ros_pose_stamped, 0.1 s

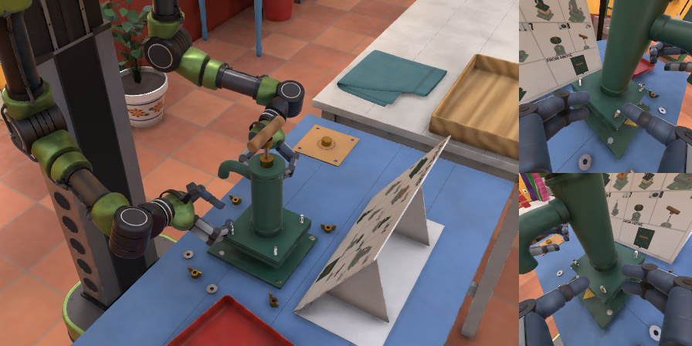R 426 -81 910, 54 71 -46, 74 -66 -14, 40, tips 0 -29 129, 12 28 131, -12 28 130. L 433 90 897, 57 -71 -40, -75 -65 9, 40, tips 0 29 129, 12 -28 131, -12 -28 131. Base. Camera 953 -737 1737, -43 64 -64, 84 55 -1
right_pose: {position: {x: 0.4260, y: -0.0812, z: 0.9100}, orientation: {x: -0.792, y: -0.318, z: -0.448, w: 0.266}}
right_gripper: {position: 0.0395}
right_thumb: {thumb_x: 0.0000, thumb_y: -0.0287, thumb_z: 0.1292}
right_index: {index_x: 0.0115, index_y: 0.0282, index_z: 0.1309}
right_middle: {middle_x: -0.0115, middle_y: 0.0276, middle_z: 0.1304}
left_pose: {position: {x: 0.4325, y: 0.0903, z: 0.8966}, orientation: {x: 0.772, y: -0.327, z: 0.480, w: 0.258}}
left_gripper: {position: 0.0399}
left_thumb: {thumb_x: 0.0000, thumb_y: 0.0292, thumb_z: 0.1294}
left_index: {index_x: 0.0115, index_y: -0.0276, index_z: 0.1306}
left_middle: {middle_x: -0.0115, middle_y: -0.0280, middle_z: 0.1308}
base: {forward: 0.0000, left: 0.0000, turn_left: 0.000}

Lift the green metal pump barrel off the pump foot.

right_pose: {position: {x: 0.4391, y: -0.0755, z: 0.9264}, orientation: {x: -0.740, y: -0.350, z: -0.493, w: 0.293}}
right_gripper: {position: 0.0396}
right_thumb: {thumb_x: 0.0000, thumb_y: -0.0286, thumb_z: 0.1293}
right_index: {index_x: 0.0115, index_y: 0.0279, index_z: 0.1308}
right_middle: {middle_x: -0.0115, middle_y: 0.0277, middle_z: 0.1303}
left_pose: {position: {x: 0.4415, y: 0.0810, z: 0.9116}, orientation: {x: 0.713, y: -0.361, z: 0.529, w: 0.284}}
left_thumb: {thumb_x: 0.0000, thumb_y: 0.0284, thumb_z: 0.1296}
left_index: {index_x: 0.0115, index_y: -0.0277, index_z: 0.1305}
left_middle: {middle_x: -0.0115, middle_y: -0.0281, middle_z: 0.1308}
base: {forward: 0.0001, left: -0.0002, turn_left: 0.000}
